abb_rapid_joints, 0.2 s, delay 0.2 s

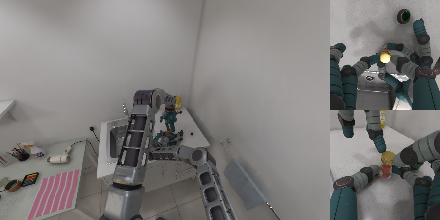R joints -21 104 33 68 25 -77 26, 813 404 26, 94 4 -34, 10 -98 16, 33, tips 0 -32 231, 37 132 228, 0 29 233, -37 135 227. L joints 8 55 -11 70 -15 50 46, 822 402 95, 2 3 -100, -63 -78 -3, 30, tips 0 31 231, 37 -124 232, 0 -27 234, -37 -124 232. Torso joints 253. Camera 54 44 1054, 67 35 -65, 46 -89 0
T_ROB_R: MoveAbsJ [-21.3,103.6,33.3,68.1,24.9,-77.2,26.0], vmax, fine, tool0;
T_ROB_R: g_MoveTo 33.4;
T_ROB_R: Set_thumb [0.0,-32.3,230.5];
T_ROB_R: Set_index [36.8,131.7,228.0];
T_ROB_R: Set_middle [0.0,29.5,233.0];
T_ROB_R: Set_ring [-36.8,134.5,226.6];
T_ROB_L: MoveAbsJ [7.8,54.7,-11.1,70.1,-15.4,49.9,46.3], vmax, fine, tool0;
T_ROB_L: g_MoveTo 29.8;
T_ROB_L: Set_thumb [0.0,31.2,231.2];
T_ROB_L: Set_index [36.8,-124.2,232.4];
T_ROB_L: Set_middle [0.0,-26.9,233.6];
T_ROB_L: Set_ring [-36.8,-124.5,232.2];
Set_torso [252.5];

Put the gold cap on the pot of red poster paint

T_ROB_R: MoveAbsJ [-21.2,103.6,33.3,68.1,24.8,-77.1,26.2], vmax, fine, tool0;
T_ROB_R: g_MoveTo 18.5;
T_ROB_R: Set_thumb [0.0,-10.2,222.4];
T_ROB_R: Set_index [36.9,124.7,232.0];
T_ROB_R: Set_middle [0.0,-5.0,219.2];
T_ROB_R: Set_ring [-36.9,125.1,231.4];
T_ROB_L: MoveAbsJ [7.9,54.9,-11.1,70.1,-15.4,49.8,46.2], vmax, fine, tool0;
T_ROB_L: g_MoveTo 14.8;
T_ROB_L: Set_thumb [0.0,25.4,229.4];
T_ROB_L: Set_index [36.9,-124.3,232.4];
T_ROB_L: Set_middle [0.0,-18.7,231.2];
T_ROB_L: Set_ring [-36.9,-124.4,232.3];
